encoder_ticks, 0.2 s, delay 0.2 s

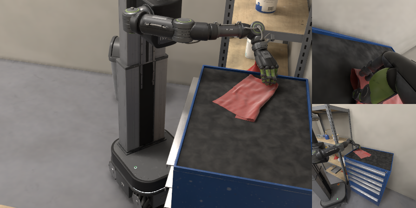R joints 96 -21 84 47 -127 -80 84, 573 216 996, 17 -3 -99, 96 -20 17, 29, tips 16 27 113, 25 71 114, 6 73 114, -11 74 111, -28 75 99. Torso joints 773. Camera 1634 -1031 1976, -68 44 -58, 53 85 2
3142,1809,3004,2578,605,1132,3002,29,16,27,113,25,71,114,6,73,114,-11,74,111,-28,75,99,773

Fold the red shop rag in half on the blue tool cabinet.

3173,1960,3071,2751,640,1149,2884,29,16,27,113,25,73,114,6,73,114,-11,74,111,-28,74,99,773
